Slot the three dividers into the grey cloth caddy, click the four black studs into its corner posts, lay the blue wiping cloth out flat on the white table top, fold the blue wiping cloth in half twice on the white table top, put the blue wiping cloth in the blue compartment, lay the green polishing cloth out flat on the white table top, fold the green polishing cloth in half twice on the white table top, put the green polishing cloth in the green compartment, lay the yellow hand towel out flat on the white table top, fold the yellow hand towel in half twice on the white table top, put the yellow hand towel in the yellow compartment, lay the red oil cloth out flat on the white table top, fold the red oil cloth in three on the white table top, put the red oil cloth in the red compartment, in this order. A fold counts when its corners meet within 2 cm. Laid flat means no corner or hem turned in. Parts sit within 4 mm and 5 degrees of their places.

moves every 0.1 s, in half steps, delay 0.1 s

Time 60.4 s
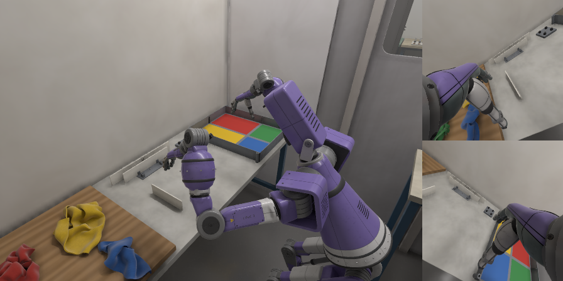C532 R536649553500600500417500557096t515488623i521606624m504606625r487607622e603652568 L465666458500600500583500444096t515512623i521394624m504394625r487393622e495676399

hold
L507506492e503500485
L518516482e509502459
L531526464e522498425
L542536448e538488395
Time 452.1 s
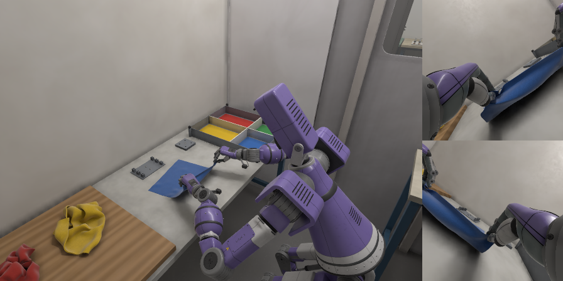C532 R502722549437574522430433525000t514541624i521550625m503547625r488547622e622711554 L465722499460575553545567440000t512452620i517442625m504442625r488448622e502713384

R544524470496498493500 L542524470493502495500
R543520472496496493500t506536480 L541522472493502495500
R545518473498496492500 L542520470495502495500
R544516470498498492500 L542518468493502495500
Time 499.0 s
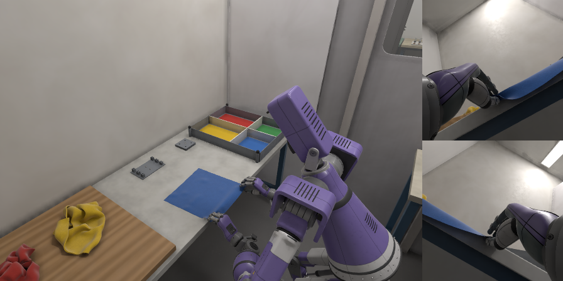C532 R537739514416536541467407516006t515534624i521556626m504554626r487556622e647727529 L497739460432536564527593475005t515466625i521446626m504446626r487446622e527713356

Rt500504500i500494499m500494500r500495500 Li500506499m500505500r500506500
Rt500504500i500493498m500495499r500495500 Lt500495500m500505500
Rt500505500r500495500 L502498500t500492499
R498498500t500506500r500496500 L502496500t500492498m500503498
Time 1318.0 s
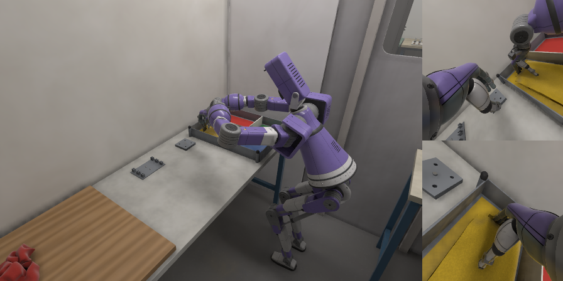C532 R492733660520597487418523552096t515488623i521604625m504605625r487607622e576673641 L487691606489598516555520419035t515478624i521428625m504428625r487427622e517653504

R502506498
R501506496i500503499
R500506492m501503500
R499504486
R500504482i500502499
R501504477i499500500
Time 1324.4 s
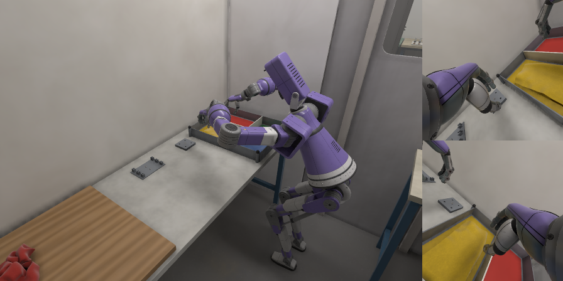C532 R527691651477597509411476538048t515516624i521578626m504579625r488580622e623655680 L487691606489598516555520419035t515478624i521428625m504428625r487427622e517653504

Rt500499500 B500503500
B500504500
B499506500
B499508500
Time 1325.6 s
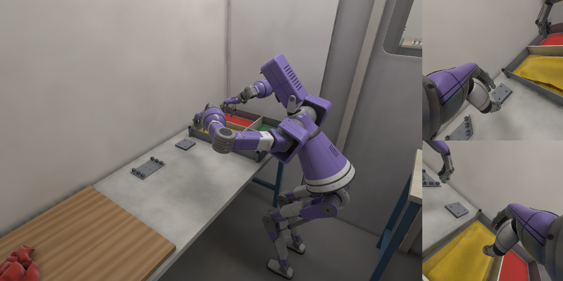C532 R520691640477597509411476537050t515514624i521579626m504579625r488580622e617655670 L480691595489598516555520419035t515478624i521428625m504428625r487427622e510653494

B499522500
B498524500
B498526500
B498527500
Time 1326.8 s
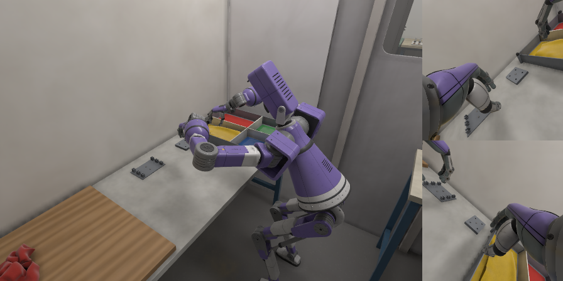C532 R500691609477597509411476537050t515514624i521579626m504579625r488580622e597655639 L460691564489598516555520419035t515478624i521428625m504428625r487427622e490653463

B497536500
B498537500
B498539500
B498538500
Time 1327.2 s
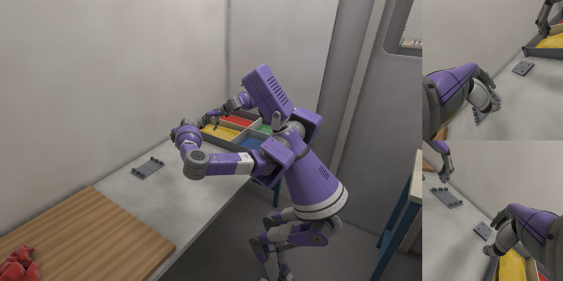C532 R491691595477597509411476538050t515514624i521579626m504579625r488580622e588655626 L451691550489598516555520419035t515478624i521428625m504428625r487427622e482653450

B497539500
B497539500
B497540500
B497541500
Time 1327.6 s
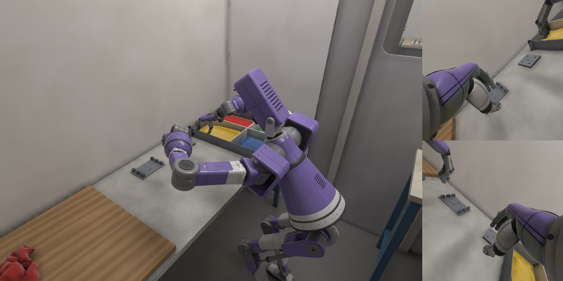C532 R482691580477597509411476537050t515514624i521579626m504579625r488580622e579655611 L442691536489598516555520419035t515478624i521428625m504428625r487427622e472653435

B497541500
B497541500
B497540500
B497541500
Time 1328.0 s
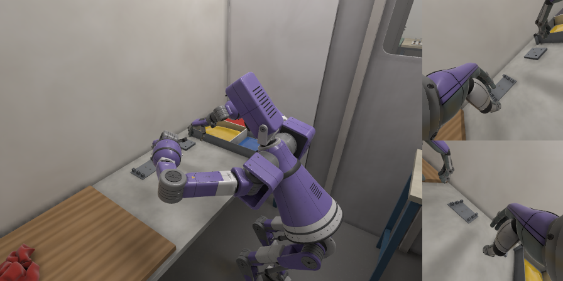C532 R472691565477597509411476537050t515514624i521579626m504579625r488580622e569655596 L432691521489598516555520419035t515478624i521428625m504428625r487427622e463653420

B498540500
B498541500
B497540500
B497540500
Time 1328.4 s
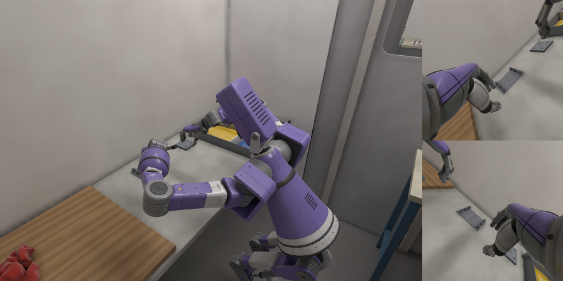C532 R462691550477597509411476537050t515514624i521579626m504579625r488580622e560655581 L422691506489598516555520419035t515478624i521428625m504428625r487427622e453653405

B497540500
B497540500
B497539500
B498538500
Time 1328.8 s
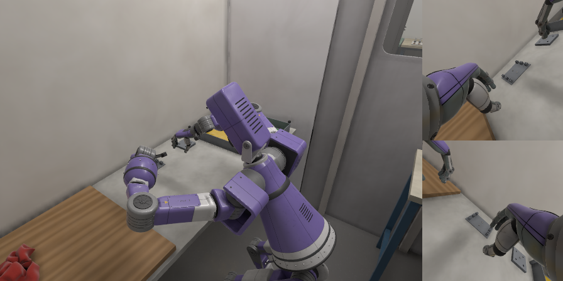C532 R453691536477597509411476537050t515514624i521579626m504579625r488580622e550655567 L413691491489598516555520419035t515478624i521428625m504428625r487427622e444653390

B498537500
B498536500
B497536499
B497535500
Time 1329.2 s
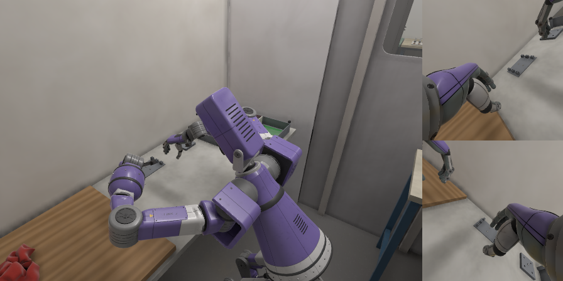C532 R444691522477597509411476537050t515514624i521579626m504579625r488580622e541655553 L404691478489598516555520419035t515478624i521428625m504428625r487427622e435653377

B498534500
B498533500
B498532500
B498531500
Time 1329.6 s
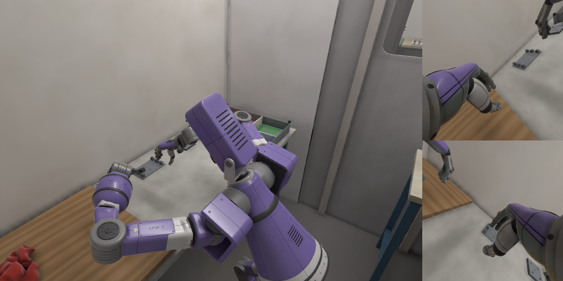C532 R436691510477597509411476538050t515514624i521579626m504579625r488580622e533655540 L396691465489598516555520419035t515478624i521428625m504428625r487427622e426653364

B498529500
B498528500
B498526500
B498525500
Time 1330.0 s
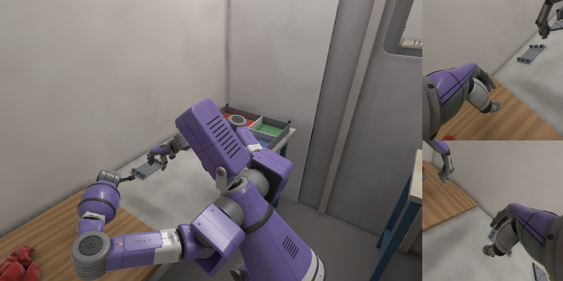C532 R429691499477597509411476538050t515514624i521579626m504579625r488580622e526655529 L389691454489598516555520419035t515478624i521428625m504428625r487427622e419653353

B498524500
B498523500
B499522500
B499519500
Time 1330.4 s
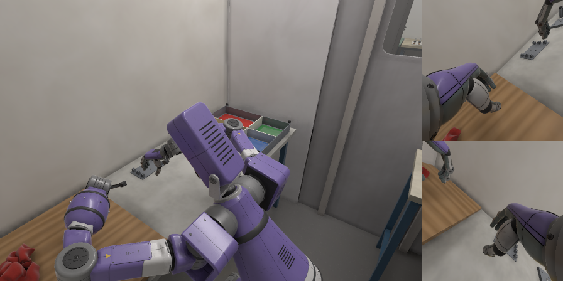C532 R424691490477597509411476538050t515514624i521579626m504579625r488580622e521655520 L384691446489598516555520419035t515478624i521428625m504428625r487427622e414653344

B499517500
B499516500
B499515500
B499513500
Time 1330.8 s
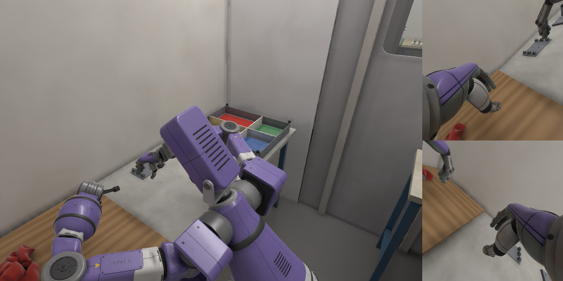C532 R420691484477597509411476538050t515514624i521579626m504579625r488580622e516655514 L380691439489598516555520419035t515478624i521428625m504428625r487427622e409653338

B499511500
B499509500
B499508500
B500506500
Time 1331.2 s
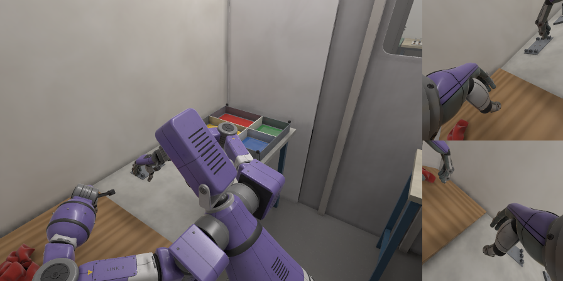C532 R417691480477597509411476538050t515514624i521579626m504579625r488580622e513655509 L377691435489598516555520419035t515478624i521428625m504428625r487427622e407653333

B500504500
hold
hold
hold
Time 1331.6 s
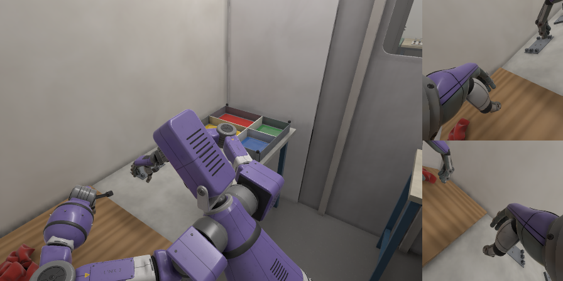C532 R416691479477597509411476538050t515514624i521579626m504579625r488580622e512655508 L376691434489598516555520419035t515478624i521428625m504428625r487427622e406653332

hold
hold
hold
Le495524503
Le492540502
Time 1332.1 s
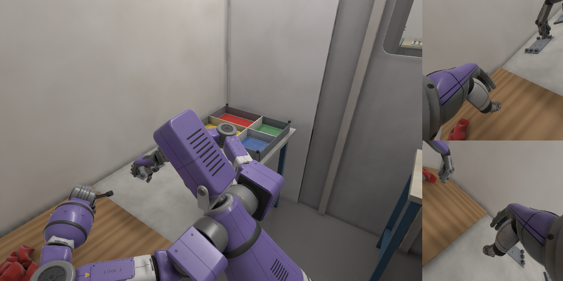C532 R416691479477597509411476538050t515514624i521579626m504579625r488580622e512655508 L376691434489598516555520419035t515478624i521428625m504428625r487427622e406653332

Le491546504
Re500498500 Le493544506
Le495542505
Le494542512
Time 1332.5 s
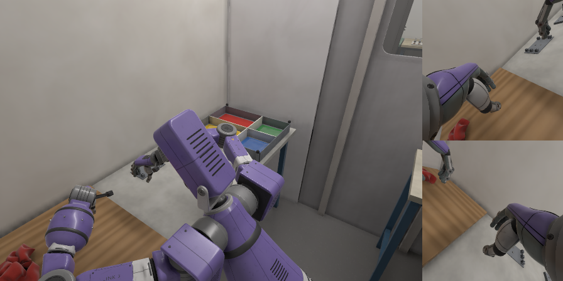C532 R416691479477597509411476538050t515514624i521579626m504579625r488580622e512655508 L376691434489598516555520419035t515478624i521428625m504428625r487427622e404662333

Le495544513
Le497546513
Le498546517
Le500546518
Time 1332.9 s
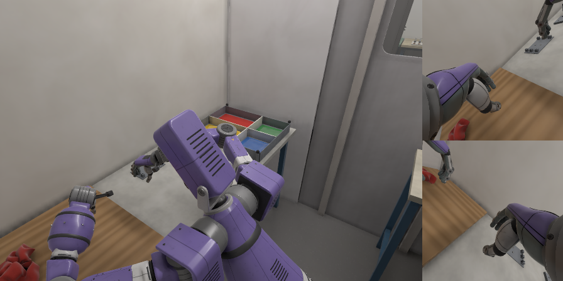C532 R416690479477597509411475538050t515514624i521579626m504579625r488580622e512655508 L376691434489598517555520419035t515478624i521428625m504428625r487427622e403672335

Le501548522
Le501548524
Le502552528
Le503538522
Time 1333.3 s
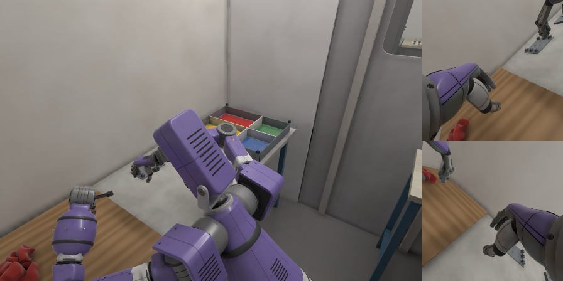C532 R416691479477597509411476538050t515514624i521579626m504579625r488580622e512655508 L376691434489598517555520419035t515478624i521428625m504428625r487427622e403682339

hold
hold
hold
L494500481500494500500
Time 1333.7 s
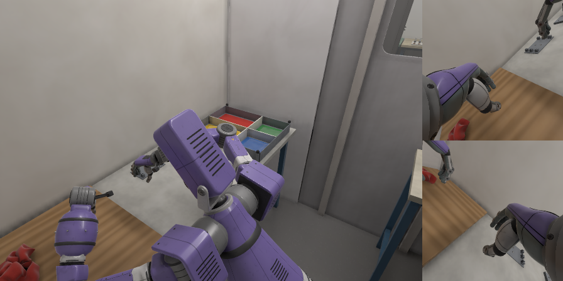C532 R416691479477597509411476538050t515514624i521579626m504579625r488580622e512655508 L376691434489598517555520419035t515478624i521428625m504428625r487427622e404687342

L487502460500486500500t500502500i500499500m500499500r500499500
L478508439500476498500
L471514425498470498500t500503500i500498500m500498500r500498500
L470514419498468498500i500498500m500498500
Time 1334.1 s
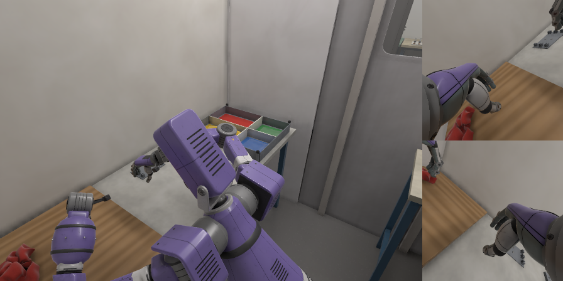C532 R416691479477597509411476538050t515514624i521579626m504579625r488580622e513655508 L373692424487598515565519427037t515480624i521427625m504427625r487426622e405686336

L469514417500468498500t500502500i500497500m500497500r500498500
L467512415500468498500i500498500m500498500
L469512415498468498500t500502500i500498500m500498500r500498500
L471514414498468498500
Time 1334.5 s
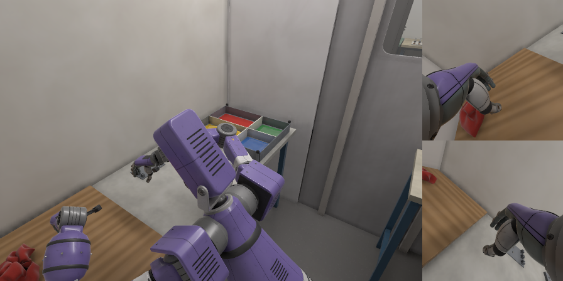C532 R416691479477597509411476538050t515514624i521579626m504579625r488580622e513655508 L366695405485598511581518445042t515482624i521424625m504424625r487424622e410684322

L472514418498468498500t500502500i500498500m500498500r500498500
L472514418498468498500r500498500
L469514417498468498500t500502500i500498500m500498500r500498500
L469514417500468498500r500498500
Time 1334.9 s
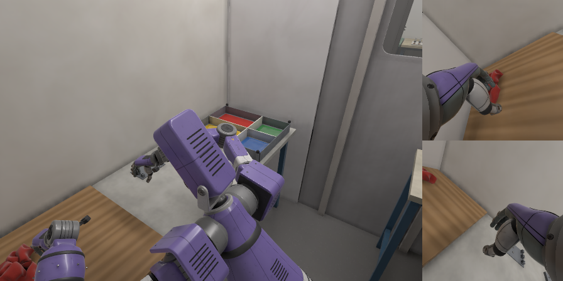C532 R416691479477597509411476538050t515514624i521579626m504579625r488580622e513655508 L359698387485599506593517466046t515483624i521422625m504422625r487422622e416679310

L470516423500468498500t500502500
L475514436498474498500i500499500m500499500
L484510454498482498500
L490504475
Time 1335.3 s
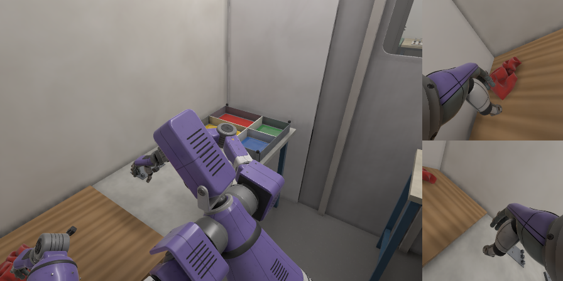C532 R416691479477597509411476538050t515514624i521579626m504579625r488580622e513655508 L354701372485599502598515486049t515485624i521421625m504421625r487421622e422673303

L496502493500496500500
hold
hold
L494508499500508502500t500499500
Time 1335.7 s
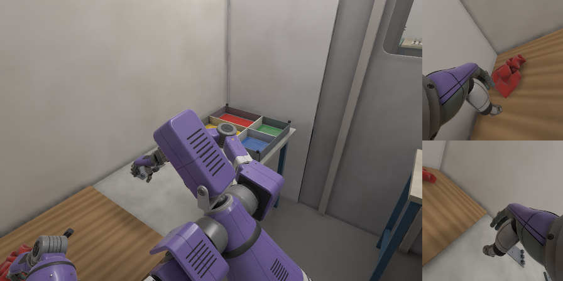C532 R416691479477597509411476538050t515514624i521579626m504579625r488580622e513655508 L353702370485599502598515489049t515485624i521421625m504421625r487421622e423672302

L485516499500514502500t500498500i500503500m500503500r500502500
L477526499501520504500t501495500i500502500m500501500
L469532501501526506500t500498500i500502500m500502500r500502500
L466536502503530505500t500498500i500501500r500503500
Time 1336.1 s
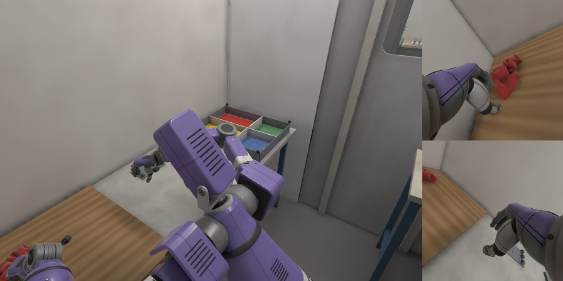C532 R416691479477597509411476538050t515514624i521579626m504579625r488580622e512655508 L349706370483599504596517477045t515483624i521423625m504422625r487422622e424671301

L465538500504530507500t500493499i500505499m500503499r500504500
L465536500504530507500t500497500i500504500m500504500
L465534498502528508500t500497500i500502500m500501500r500503500
L473528498501522506500t500500501m500501501
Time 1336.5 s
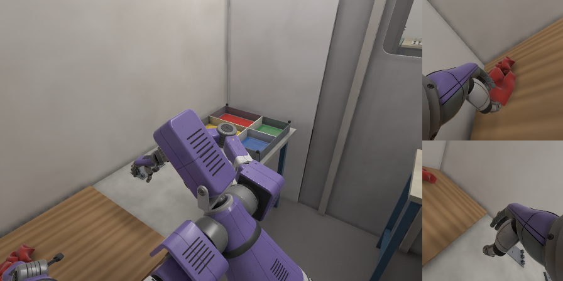C532 R416691479477597509411476538050t515514624i521579626m504579625r488580622e512655508 L341714370480598510587522456037t515478624i521427625m504426625r487426622e424671300

L482520500503516503500t500499500i500501500m500501500
L490510500t500492498i500505499m500503499
L498502498500502502500t500498500i500501500m500501500
Lt500502500m500501500
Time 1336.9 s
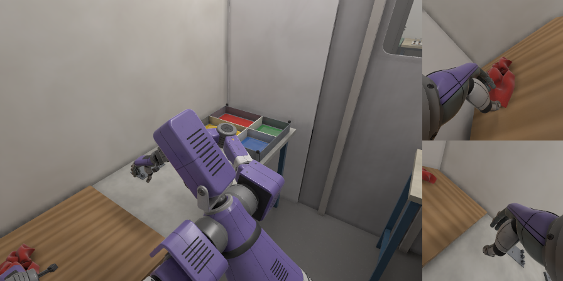C532 R416691479477597509411476538050t515514624i521579626m504579625r488580622e512655508 L338718370479597513582525448031t515474624i521429625m504427625r487427622e423674301

hold
Lt500502500i500500501m500502500r500501500
L498506500500500498500i500501500
L497512503497500497500t500499500i500502500m500502500r500502500
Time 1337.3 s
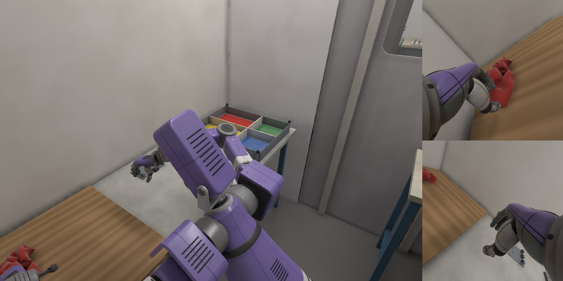C532 R416691479477597509411476538050t515514624i521579626m504579625r488580622e512655508 L338718370479597513582525448034t515478624i521428626m504428625r487428622e423674301

L494518501497500495500t500496500i500503500m500501500r500501500
L494522501496500493500t500499500i500502500m500502500r500502500
L496526501496502493500t500498500m500501500e489512513
L496528501494500493500t500493499i500505499m500503500
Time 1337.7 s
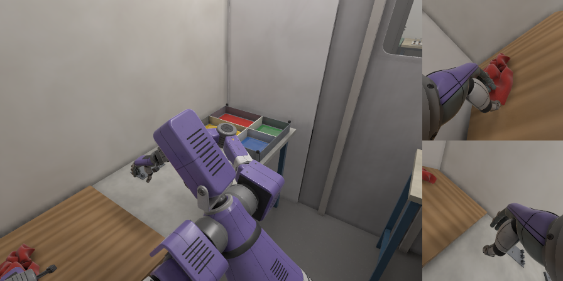C532 R416691479477597509411476538050t515514624i521579626m504579625r488580622e512655508 L337722370484598511583519447030t515475624i521431625m504430625r487430622e422677303

L496526499494500493500t500499500i500501500m501500500
L496524501496500493500t500496499i500503499m500501499
L496518501496500493500t500504500i500498500m500499500
L498516500494500493500t500503501
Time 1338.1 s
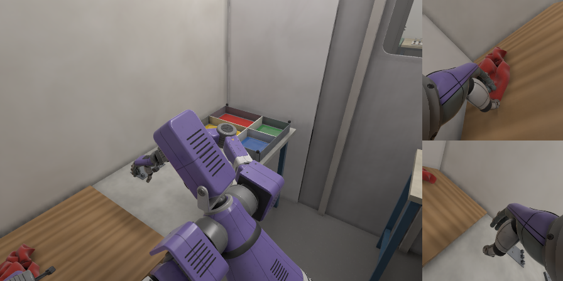C532 R416691479477597509411476538050t515514624i521579626m504579625r488580622e512655508 L336728370489599507584513447024t515472623i521434625m504431625r487430622e420680306

L498516500495500495500m500500501
L498514502497500495500
L500514500497500495500
L500518498497500497500
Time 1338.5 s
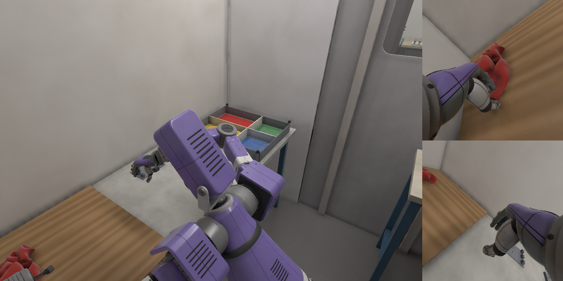C532 R416691479477597509411475538050t515514624i521579626m504579625r488580622e512655508 L336730370493600504584508446028t515475624i521432625m504431625r487430622e418682309

L500518500497500497500
hold
hold
hold
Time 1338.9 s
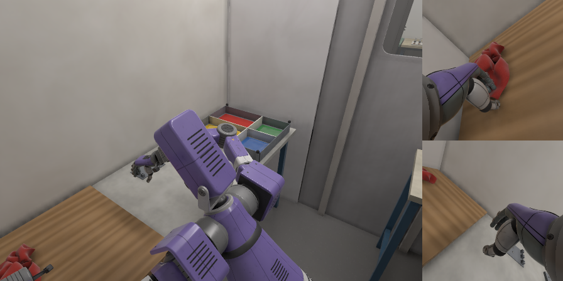C532 R417691479477597509411475538050t515514624i521579626m504579625r488580622e512655508 L336730370495600503584506446027t515474624i521432625m504431625r487430622e417683310

L501516496504498507500t500502501
L501514496509498514500
L503516495510498518500
L503518497510498516500t500502500
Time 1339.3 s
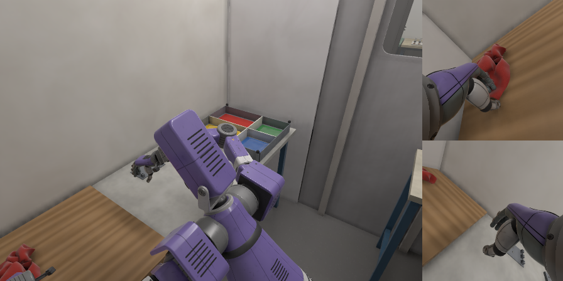C532 R417691479477597509411475538050t515514624i521579626m504579625r488580622e512655508 L336729370488599507584514448028t516475625i521432625m504431625r487430622e419682307

L503518497506498509500t499502500
L500520500
L498520500500500502500
Lt499503501
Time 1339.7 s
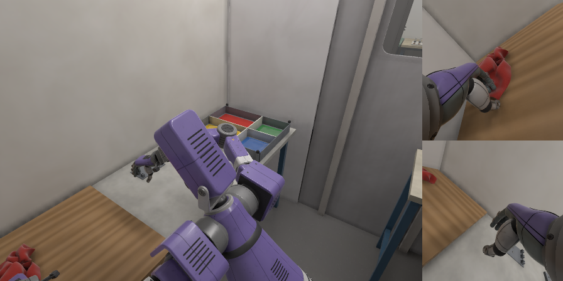C532 R417691479477597509411475538050t515514624i521579626m504579625r488580622e512655508 L336729369483598510584520449028t515474624i521432625m504431625r487430622e421679304

hold
L498520500t499503501
L497518503494502493500t499504501
L495516503490502484500t499503501i500499501r500501500
L495512505490502482500t500498500i500501500m500502500r500506500
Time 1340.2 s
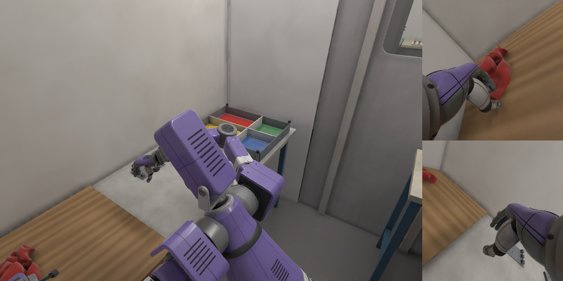C532 R417690479477597509411475538050t515514624i521579626m504579625r488580622e512655508 L336729370486599508584516448027t515474624i521432625m504431625r487431622e421680305

L499508504488504484500t500492498i500504499m500503499
L500506502492502490500t501500500i500501500m500500499r500499500
Lt500502501m500499500
L500502500500500500500i500498501m500498501
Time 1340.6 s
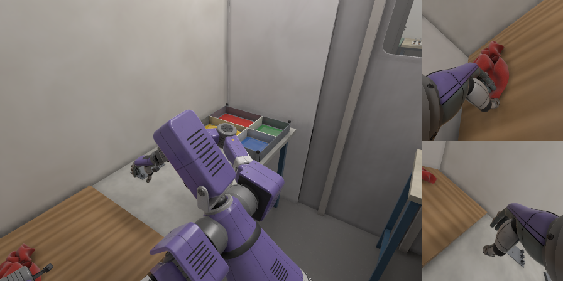C532 R416691479477597509411476538050t515514624i521579626m504579625r488580622e512655508 L336730370497600502584504446022t515471623i521434625m504433624r487434622e417684310

hold
Li500498500
Lt500501500i500501500m500501500r500502500
L503504497500500502500
L505504495503500503500t500497500i500504500m500504500r500504500
L507504494503500503500t500497500i500502500m500501500r500505500
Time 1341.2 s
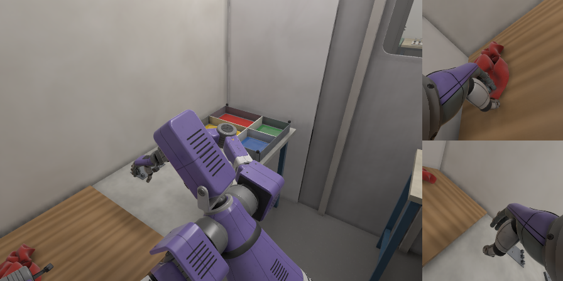C532 R416691479477597509411476538050t515514624i521579626m504579625r488580622e512655508 L336730370496600502584505446024t515472624i521433626m504433625r487433622e417683310

L509504494503500503500t500492498i500504498m500502499r500505500
L509504494503500505500t501486496i500508497m500504498r500504500
L507504496503500505500t502483494i499510497m500506498r500503500
L505500497503500505500
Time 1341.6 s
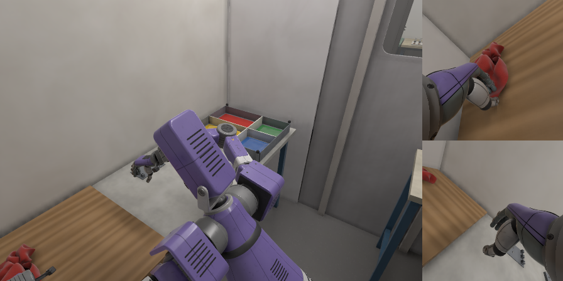C532 R416691479477597509411476538050t515514624i521579626m504579625r488580622e512655508 L338730369493600504584509446012t515464622i521438624m504436624r487438622e419681307

L503500497
L502500498i500504499m500502500r500501500
Lt501494498i500505499m500502500r500502500
hold
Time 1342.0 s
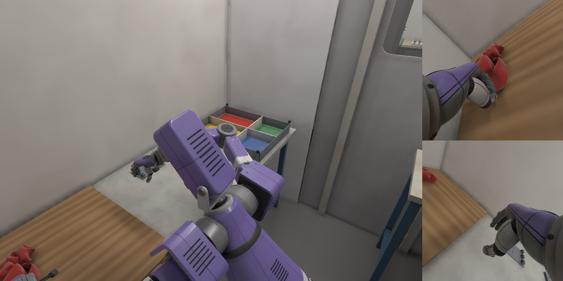C532 R416691479477597509411476538050t515514624i521579626m504579625r488580622e512655508 L339730369490599506584511447000t516456620i520442623m504440624r487440622e421680305

Lt501493498i500506499m500503500r500502500
Lt501492497m500503499r500502500
Li500507498m500503499
Lt500491497m500504499r500502500
hold
Li500507498
Lt501490496i500508497r500501500
Lm500504499
Li499509497
hold
Lr500501500
Lt501489496m501504498
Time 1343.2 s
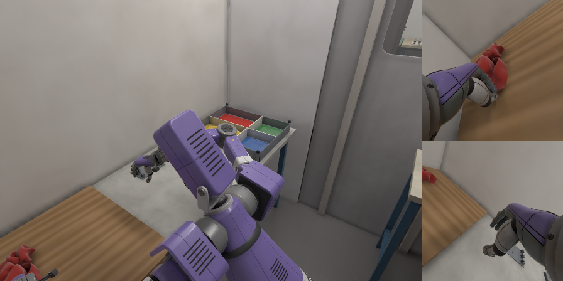C532 R416691479477597509411476538050t515514624i521579626m504579625r488580622e512655508 L339730369490599506584511447000t516456621i520443624m504442624r488446622e421680305

hold
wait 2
L500496500m500505498
L498492500
L498488500
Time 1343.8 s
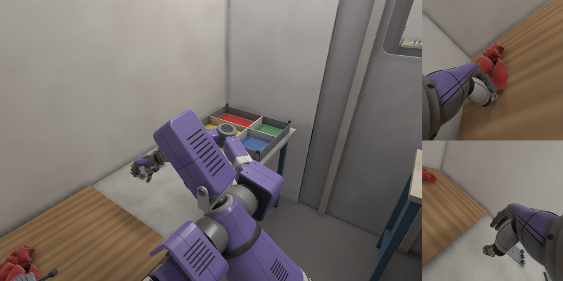C532 R416691479477597509411476538050t515514624i521579626m504579625r488580622e512655508 L339730368490599506584511447000t517456622i520443625m504443624r488446622e421679305

L500486502i500510496
L500484500t501489495
L498484500
L498484500
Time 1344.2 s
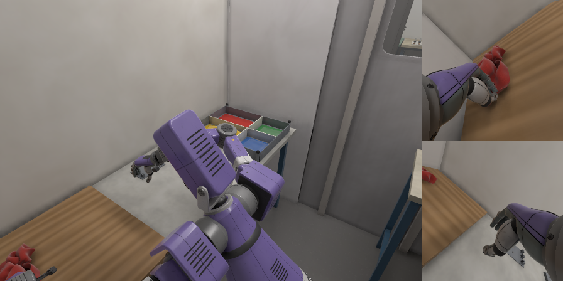C532 R416691479477597509411476538050t515514624i521579626m504579625r488580622e512655508 L339727369490599506584511447000t517456622i521443625m504443624r488446622e421679305

L500484502i499510497
L502486500
L502490500
Lt500488495r500501500
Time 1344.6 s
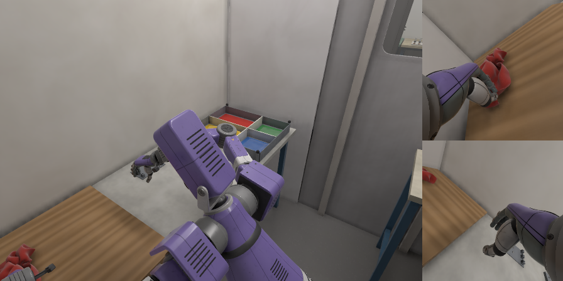C532 R416691479477597509411476538050t515514624i521579626m504579625r488580622e512655508 L339724369490599506584511447000t517456622i521443625m504443624r488446622e421678305

Li500510496
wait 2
L500494502
L500486502500502502500
L501476504503502503500
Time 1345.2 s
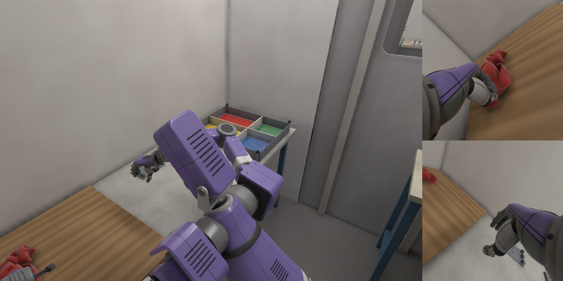C532 R416691479477597509411476538050t515514624i521579626m504579625r488580622e512655508 L339723369490599506584511447000t517456622i521444625m504443624r488447622e421678305

L501470504503502505500
L500466502503502505500
L502466502
L504468501503500503500
